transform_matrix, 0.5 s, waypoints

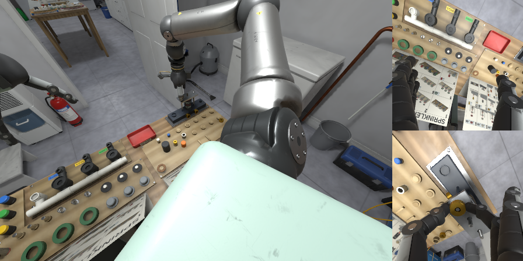R 493 -534 141, 0 0 -100, 64 -77 0, 21, tips 0 -20 145, 23 84 143, 0 18 145, -23 80 144. L 556 -67 363, 0 0 -100, 0 -100 0, 126, tips 0 76 145, 23 -74 147, 0 -74 147, -23 -74 147. Camera 95 -67 621, 33 -52 -79, -84 -54 0
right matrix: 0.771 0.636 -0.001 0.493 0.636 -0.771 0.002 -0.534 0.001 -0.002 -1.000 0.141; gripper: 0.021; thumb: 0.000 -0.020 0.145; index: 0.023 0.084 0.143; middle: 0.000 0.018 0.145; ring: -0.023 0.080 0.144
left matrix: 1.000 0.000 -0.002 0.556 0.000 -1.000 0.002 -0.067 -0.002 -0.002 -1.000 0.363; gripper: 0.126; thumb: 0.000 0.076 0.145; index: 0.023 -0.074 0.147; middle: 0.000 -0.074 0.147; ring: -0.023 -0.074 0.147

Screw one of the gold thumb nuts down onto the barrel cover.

right matrix: 0.768 0.641 0.000 0.494 0.641 -0.768 0.003 -0.535 0.002 -0.002 -1.000 0.140; gripper: 0.023; thumb: 0.000 -0.021 0.145; index: 0.023 0.084 0.144; middle: 0.000 0.019 0.145; ring: -0.023 0.080 0.145
left matrix: 1.000 0.000 -0.001 0.557 0.000 -1.000 0.001 -0.068 -0.001 -0.001 -1.000 0.363
